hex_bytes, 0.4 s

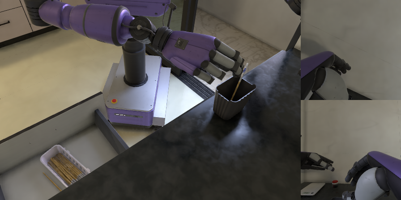R 284 533 641, 81 59 -1, 37 -51 -77, 32, tips 26 53 218, 41 111 219, 11 111 219, -17 71 116, -37 69 104. L 601 501 552, -36 46 -81, -90 7 44, 168, tips 26 19 216, 37 -182 218, 7 -183 219, -22 -184 213, -49 -181 180. Camera 970, 0 74 67, 100 0 0

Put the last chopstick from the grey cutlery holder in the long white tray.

8317CA8828138697A9CF1800800800800800800800800800800800800800800800800800800800800800000800800800800800800800800800800800800800800800
